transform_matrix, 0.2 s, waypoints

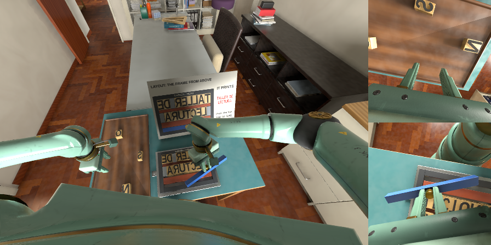R 293 -59 83, -30 -24 -92, -65 76 2, 17. L 248 356 89, 0 0 -100, -95 -30 0, 47. Base. Camera 114 10 654, 56 8 -83, 13 -99 0
right matrix: -0.694 -0.655 -0.300 0.293 -0.611 0.756 -0.236 -0.059 0.381 0.020 -0.924 0.083; gripper: 0.017
left matrix: 0.301 -0.954 0.001 0.248 -0.954 -0.301 0.003 0.356 -0.002 -0.002 -1.000 0.089; gripper: 0.047
base: 0.000 0.000 0.000

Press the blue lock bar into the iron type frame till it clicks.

right matrix: -0.806 -0.395 -0.440 0.258 -0.361 0.918 -0.164 -0.009 0.469 0.026 -0.883 0.081; gripper: 0.000
left matrix: 0.301 -0.954 0.002 0.248 -0.954 -0.301 0.002 0.356 -0.001 -0.002 -1.000 0.089
